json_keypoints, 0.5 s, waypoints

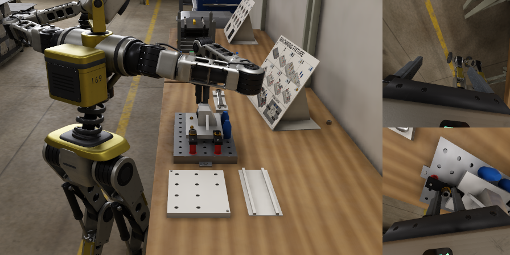R 304 -252 97, 0 0 -100, -32 -95 0, 26. L 322 321 182, 0 0 -100, 0 -100 0, 110. Base. Camera -1047 -1031 690, 78 48 -41, 53 -85 2
{"right": {"points": [303.4, -251.5, 216.9, 311.2, -229.8, 96.9, 296.5, -273.4, 96.9]}, "left": {"points": [322.4, 321.4, 301.5, 322.3, 256.5, 181.5, 322.3, 386.5, 181.5]}, "base": [0.0, 0.0, 0.000]}

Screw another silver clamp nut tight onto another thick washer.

{"right": {"points": [303.6, -251.0, 217.1, 286.9, -236.2, 97.0, 321.3, -266.8, 97.3]}, "base": [-0.1, 0.0, 0.000]}
